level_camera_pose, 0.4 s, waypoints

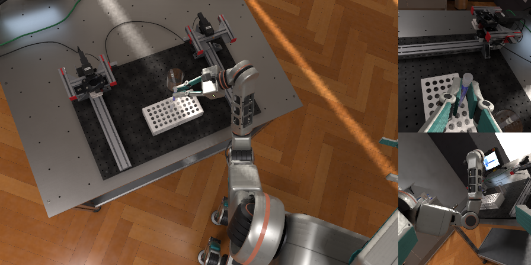R 757 950 205, -96 7 27, 27 39 88, 144. L 64 1079 460, -79 61 -1, -2 0 100, 12. Camera 1300, 13 95 27, 99 -13 0
R689737301404507527527539588144 L516770365421561499498500600012

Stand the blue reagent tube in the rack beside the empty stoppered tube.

L519770363421561498497500600009
